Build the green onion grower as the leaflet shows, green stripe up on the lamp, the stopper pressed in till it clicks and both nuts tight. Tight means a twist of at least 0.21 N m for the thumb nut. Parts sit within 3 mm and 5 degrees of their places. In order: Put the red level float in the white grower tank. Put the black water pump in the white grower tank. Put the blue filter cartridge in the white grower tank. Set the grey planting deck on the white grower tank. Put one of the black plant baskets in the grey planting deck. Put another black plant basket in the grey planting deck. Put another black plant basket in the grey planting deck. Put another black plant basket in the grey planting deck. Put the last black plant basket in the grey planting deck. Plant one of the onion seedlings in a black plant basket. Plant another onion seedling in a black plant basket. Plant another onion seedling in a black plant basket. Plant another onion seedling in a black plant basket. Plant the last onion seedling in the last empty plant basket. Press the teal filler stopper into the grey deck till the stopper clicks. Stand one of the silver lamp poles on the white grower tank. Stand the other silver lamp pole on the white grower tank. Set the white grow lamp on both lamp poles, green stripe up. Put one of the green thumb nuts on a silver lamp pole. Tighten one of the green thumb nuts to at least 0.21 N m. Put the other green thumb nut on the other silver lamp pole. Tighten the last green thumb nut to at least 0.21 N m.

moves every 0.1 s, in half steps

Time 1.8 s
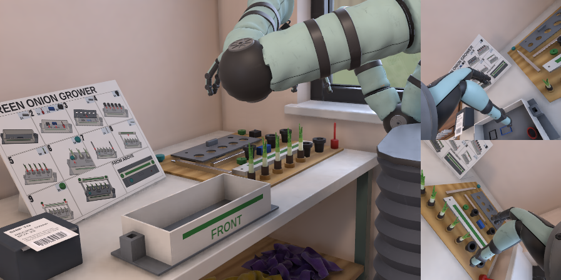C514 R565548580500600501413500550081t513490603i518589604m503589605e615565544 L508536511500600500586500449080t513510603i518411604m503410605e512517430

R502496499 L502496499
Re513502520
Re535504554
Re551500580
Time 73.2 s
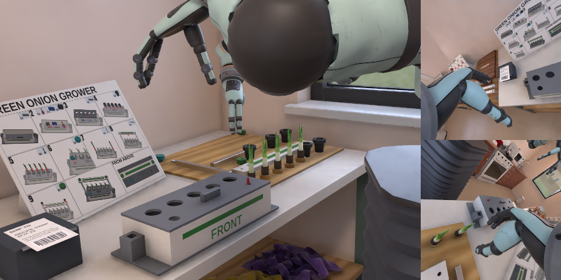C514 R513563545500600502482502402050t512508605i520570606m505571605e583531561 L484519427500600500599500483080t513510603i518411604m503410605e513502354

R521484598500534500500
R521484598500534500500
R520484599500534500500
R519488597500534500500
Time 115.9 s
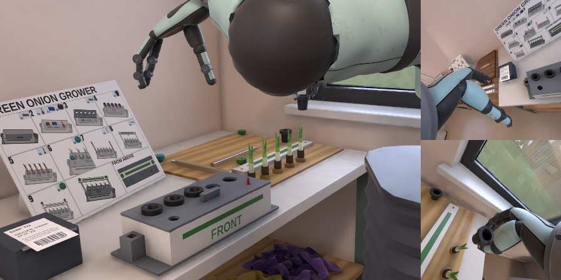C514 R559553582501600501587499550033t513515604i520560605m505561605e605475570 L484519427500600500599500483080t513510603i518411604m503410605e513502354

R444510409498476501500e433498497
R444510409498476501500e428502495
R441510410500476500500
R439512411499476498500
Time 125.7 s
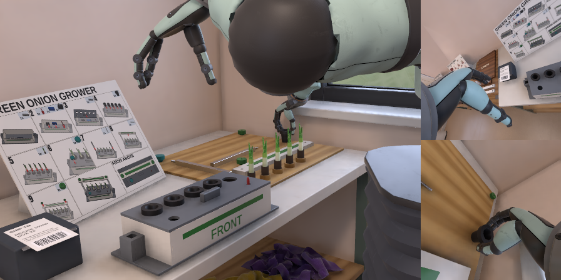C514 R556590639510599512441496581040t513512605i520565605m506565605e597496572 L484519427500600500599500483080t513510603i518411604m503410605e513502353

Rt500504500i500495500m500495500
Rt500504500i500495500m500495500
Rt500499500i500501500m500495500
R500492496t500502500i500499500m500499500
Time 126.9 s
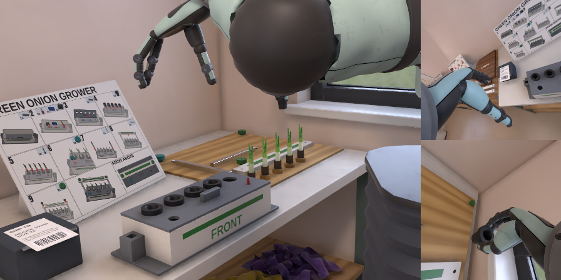C514 R551559630513599509470495595033t513515604i520561605m506561605e608478570 L485518427500600500599500483080t513510603i518411604m503410605e513502353

R475456434499536498500
R473470424500536500500
R472482416500538500500
R470488413497538499500
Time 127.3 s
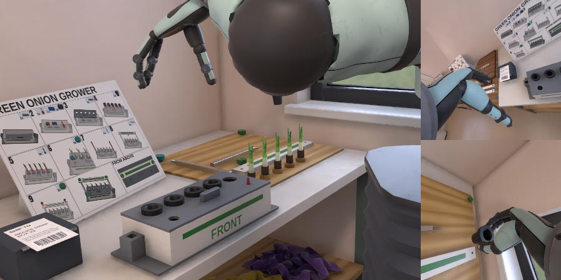C514 R545553613515599505497495600033t513515604i520561605m506561605e606477570 L484519427500600500599500483080t513510603i518411604m503410605e513502354

R469494411497538499500
R471498410499538498500
R470500408499538498500e437506497
R469498406499536498500
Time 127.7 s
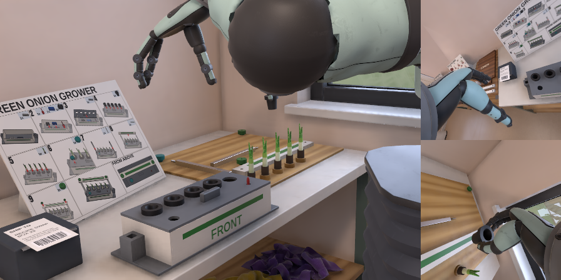C514 R538553594516599500525496597033t513515604i520561605m506561605e596478570 L484518427500600500599500483080t513510603i518411604m503410605e513502354

R468496407499536498500
R468496409499538498500
R468496409499538498500
R468498409500538500500
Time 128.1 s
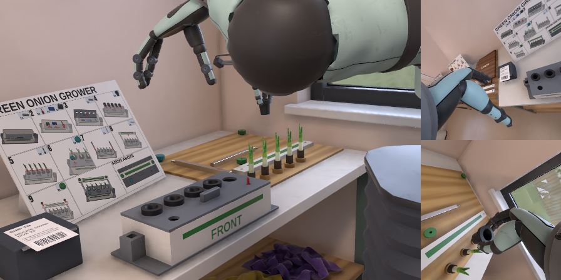C514 R531553575516599496551495586033t513515604i520561605m506561605e581480568 L484519427500600500599500483080t513510603i518411604m503410605e513502354

R469498411500538500500
R469496411498538501500
R468496409497536499500
R470496408499536498500
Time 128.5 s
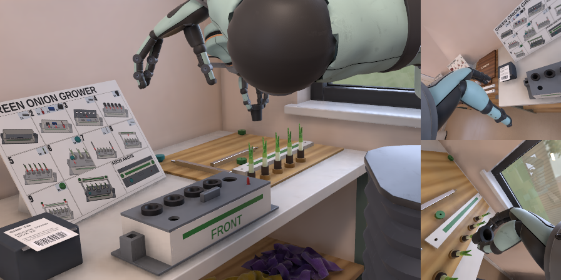C514 R524553555514599492573495568033t513515604i520561605m506561605e568483563 L484519427500600500599500483080t513510603i518411604m503410605e513502354

R472498407500538500500
R472500407498538501500e443520466
R472500407498536501500
R472500407498536501500
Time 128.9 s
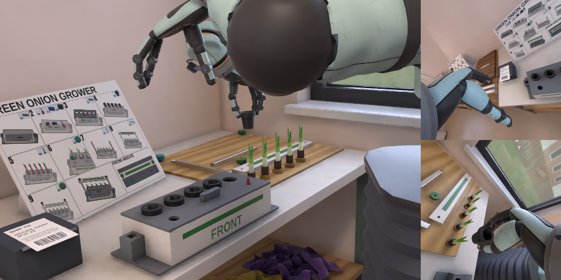C514 R517553535511599488589496545033t513515604i520561605m506561605e556487556 L484519427500600500599500483080t513510603i518411604m503410605e513502354

R471500410498538501500
R470500413500538500500
R472506416500536500500
R473514420498536501500
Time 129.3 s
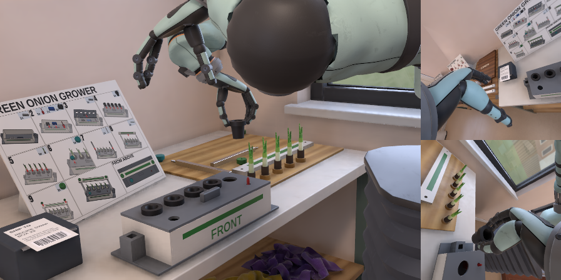C514 R510554516508599486598495518033t513515604i520561605m506561605e547495548 L484519427500600500599500483080t513510603i518411604m503410605e513502354

R477526427498538501500
R482536436498538501500e484574470
R487552451499532503500e496576476
R493560468499528503500t502513498
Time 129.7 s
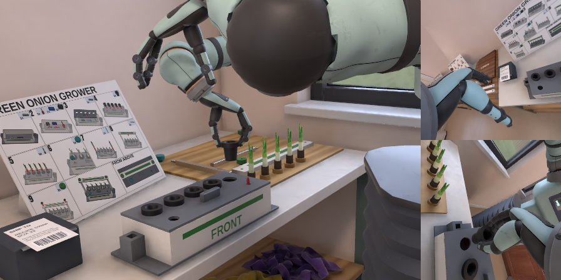C514 R506564503504599484600495492033t513515604i520561605m506561605e544509542 L484519427500600500599500483080t513510603i518411604m503410605e513502353

R497550484499520503500
R500532496499510503500
R502514499
hold
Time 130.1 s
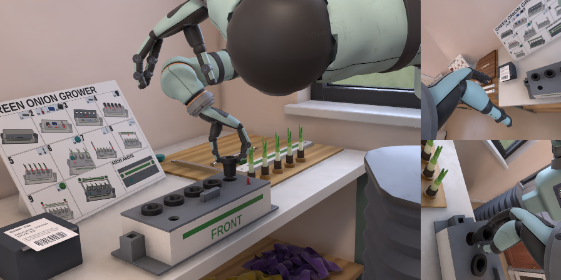C514 R505571502502599484599496485033t514515605i520561605m506561605e544516540 L484519427500600500599500483080t513510603i518411604m503410605e513502353

hold
R502498499
R502500499502502499500
R502504499509502500500
R502510499516500502500
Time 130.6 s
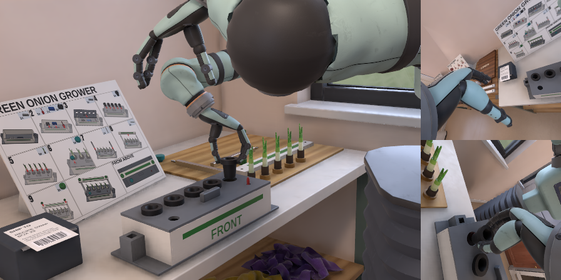C514 R505571502502599487599496484033t514515605i520561605m506561605e544516540 L484519427500600500599500483080t513510603i518411604m503410605e513502353

R502518499513500501500
R502524499
R502528499
R503526501
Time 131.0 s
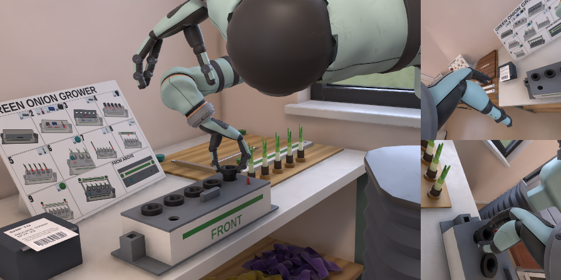C514 R505577502502600492599497484033t514515605i520561605m506561605e543518537 L484519427500600500599500483080t513510603i518411604m503410605e513502353

R502520499
R502514499t500510498i499495499m500495499
Rt500503500i500498500m500498500
R504504500t500499500i500501500m500501500
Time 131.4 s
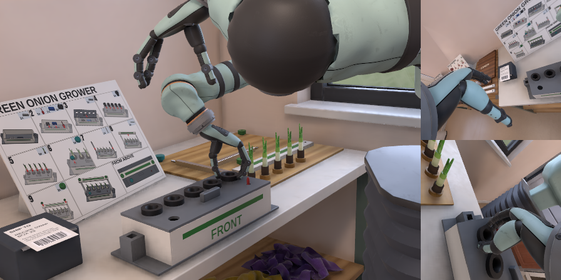C514 R505580502501600492599498484034t514515604i520561605m506561605e543520536 L485518427500600500599500483080t513510603i518411604m503410605e513502354

Rt500499500m500501500
Rt500498500i500502500m500502500
Rt500497500i500502500m500502500
Rt500493500i500506500m500507500
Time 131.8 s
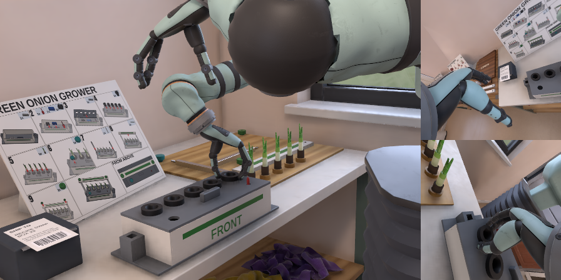C514 R505580502501600493599498484037t514514604i521564605m506563605e544520537 L484519427500600500599500483080t513510603i518411604m503410605e513502354

Rt499491500i499507500m500508500
Rt499490500m500506500
Rt498489500
Rt498490500i500501500
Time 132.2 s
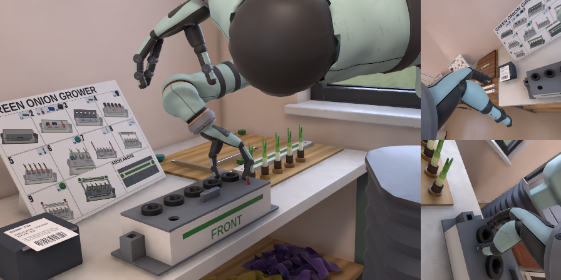C514 R505580502501600493599498484048t513510604i520570605m506571605e544520537 L485518427500600500599500483080t513510603i518411604m503410605e513502354

hold
R500500500499500498500t499493500
R503482501
R506462508499504498500t500502501i500497500m500497500
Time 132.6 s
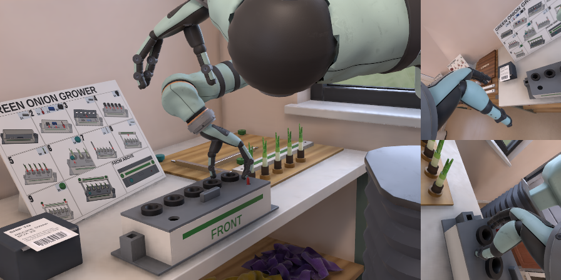C514 R505579502501600492599497484056t512502604i520571605m506571605e544519537 L484519427500600500599500483080t513510603i518411604m503410605e513502354

R517456534502516499500t501512501i500492500m500491500
R530460563504528500500t501513500i500488500m500488500
R536466580504532500500t500510500i500495500m500495500
R538472586504532498500t500509500i500495500m500495500e559494559
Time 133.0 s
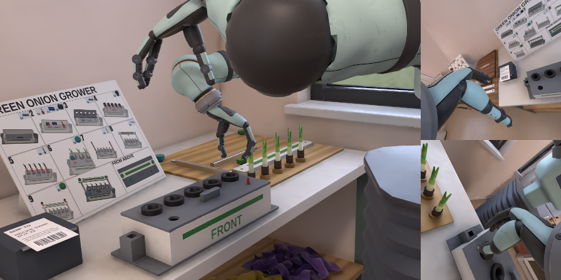C514 R510571514500600495594499466035t513514605i520561605m506561605e552516549 L484519427500600500599500483080t513510603i518411604m503410605e513502353

R536478587504534498500t500502499m500497499
R535482583505534498500t500501500m500498500
R530492572505530498500t500501500
R525500557504524498500t500507499i500497499m500498499
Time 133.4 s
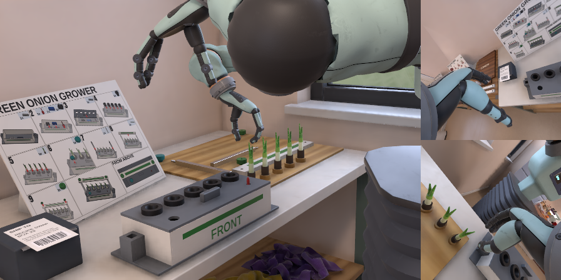C514 R518567533500600498583499444030t513517605i520559605m506559605e566514560 L484518427500600500599500483080t513510603i518411604m503410605e513502353

R515508535504516498500t500502500i500499500m499500500
R508512514502510499500t500502500
R503508503i500501500
hold
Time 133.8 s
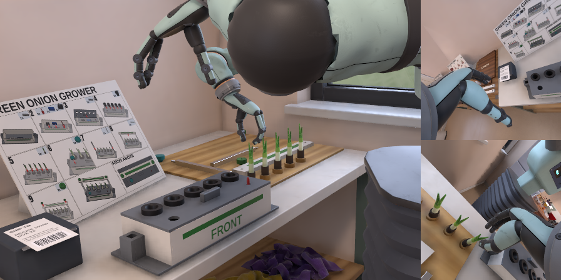C514 R520570538500600499577499437026t513520604i520558605m505559605e569515562 L484519427500600500599500483080t513510603i518411604m503410605e513502354

hold
Rm501500500
R503500497
R501516497
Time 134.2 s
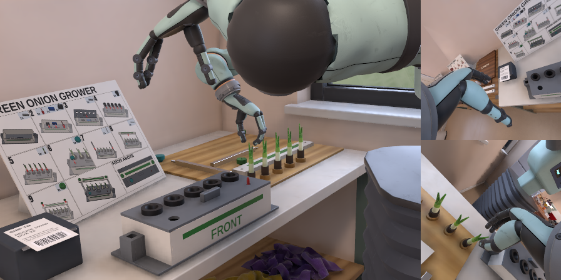C514 R520571538500600499577500437026t513520605i520558605m506559605e569515562 L484518427500600500599500483080t513510603i518411604m503410605e513502354

R501536497
R501550497
R501552497
R501540497
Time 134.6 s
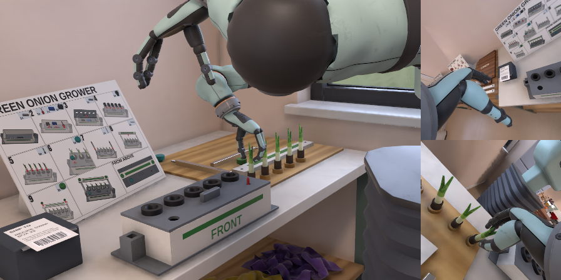C514 R520582538501600499577499437026t513520605i520558605m506559605e568520559 L484519427500600500599500483080t513510603i518411604m503410605e513502354

R502524499
R504510498
hold
hold
Rt500503500i500498500m500497500
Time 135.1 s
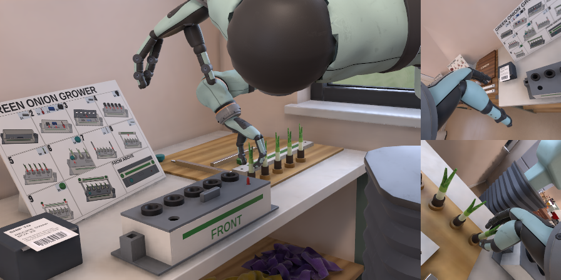C514 R520585538500600499577499437026t513520605i520558605m506559605e568522559 L484518427500600500599500483080t513510603i518411604m503410605e513502354

Rt500505500i500496500m500495500
Rt500505500
Rt500505500i500496500m500495500
Ri500496500
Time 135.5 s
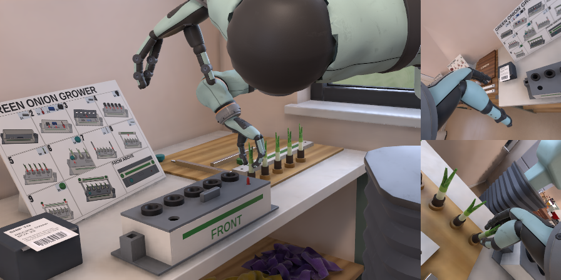C514 R520585538500600499577499437016t513525605i520554605m506554605e568522559 L484519427500600500599500483080t513510603i518411604m503410605e513502354

Rt500504499i500499500m500498499
Rt501516495i499493498m499492497
Rt500503499i500499500m500498500
Rt501510497i499495499m499495499
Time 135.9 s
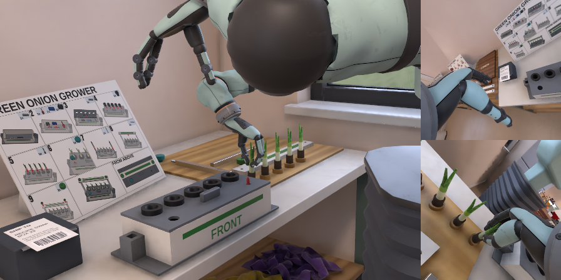C514 R520585538500600499577500437005t513532603i520551605m505549604e568522559 L484519427500600500599500483080t513510603i518411604m503410605e513502354

R501496497t502520490i498488496m499490495
R501494497t504530482i497483492m499485491
R502488499t503526486i498485493m500488493
R502480499t504526485i497481492m500491496
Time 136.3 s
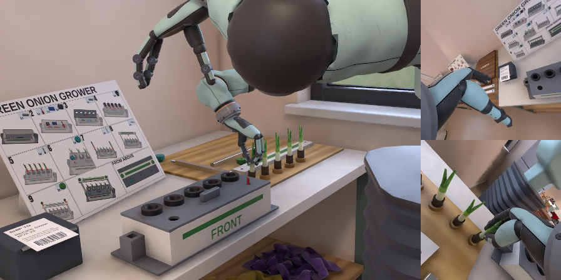C514 R520584538500600499577499437000t513538601i520553605m504540599e568522559 L484519427500600500599500483080t513510603i518411604m503410605e513502354

R501476497t503517492i497482493m500497500
R503472497t502515493i497482493
R503460497501504502500t502513494m501500501
R500448496501508502500t502512495i499485494m501501501e503488507
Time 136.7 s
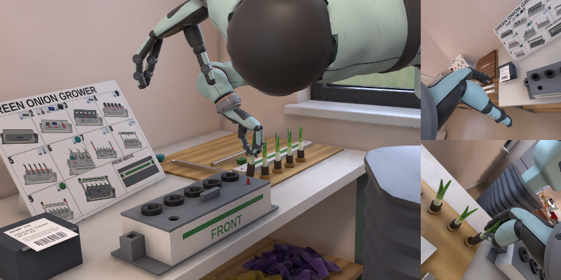C514 R520577538499600500577500436000t513537602i520551605m504539600e569519561 L484519427500600500599500483080t513510603i518411604m503410605e513502354

R489436481500516500500i498489497m501501501
R479428463499524498500t501512495
R466436443499528498500t500509497i498491497m500503502
R454454426500530500500t500507498i498490497
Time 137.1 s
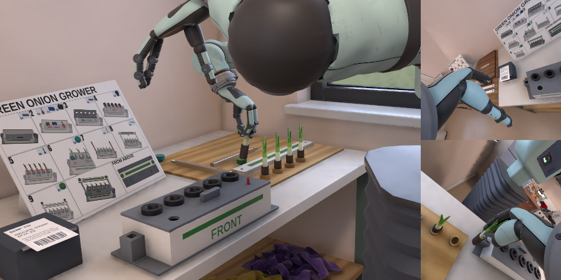C514 R515564530500600500565500424000t514537602i521552606m505540601e567517560 L485518427500600500599500483080t513510603i518411604m503410605e513502354

R450470417500530500500t500505498i498491497m500503502
R449480415498530501500t500503499i498492498m501503503
R449488413498530501500t500501500i498493498m501504503e458538449
R448494412499530503500t499500500i498494498m501505503e456538441
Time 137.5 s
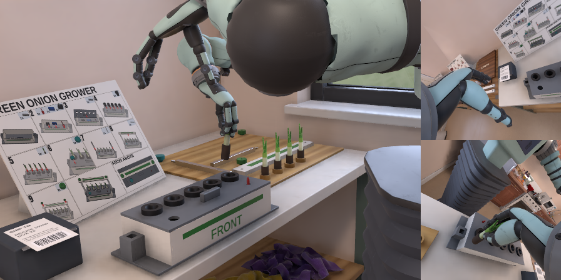C514 R503559512500600500546500411000t514536603i521553606m505540602e558524551 L484519427500600500599500483080t513510603i518411604m503410605e513502354

R446498412499530503500t499500500i498494498e455530439
R446500412501528502500t499499500i498495499e456524436
R448498412501528502500m500506503
R445494411499528503500t499498501
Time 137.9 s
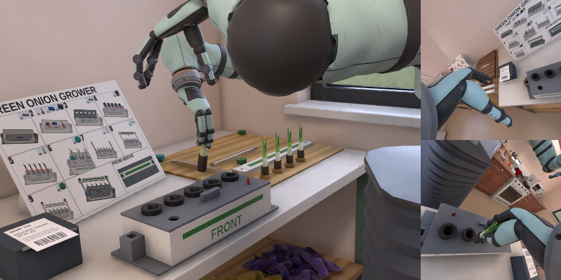C514 R490559493500600500526500403000t514535603i521553607m505540602e548529537 L484519427500600500599500483080t513510603i518411604m503410605e513502354

R446496412499528503500
R447498414499530503500t499496501i499493498m501509504
R506496504500498500500i499492498m501510504
Ri498491497m501511504
